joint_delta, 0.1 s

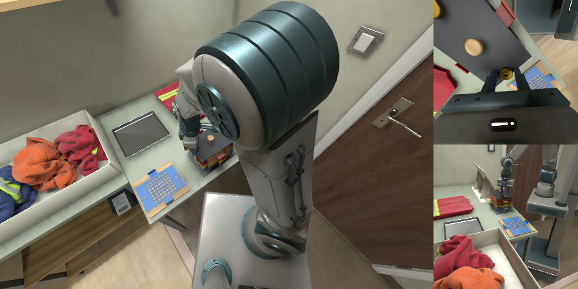R joints -72 17 -29 126 13 40 120, 326 279 139, 0 0 -100, -100 -6 0, 38. Torso joints 505. Base. Head 6 57. Camera -8 158 703, 54 5 -84, 10 -100 0

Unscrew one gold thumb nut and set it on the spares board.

R447508440503526500751500 B500500500
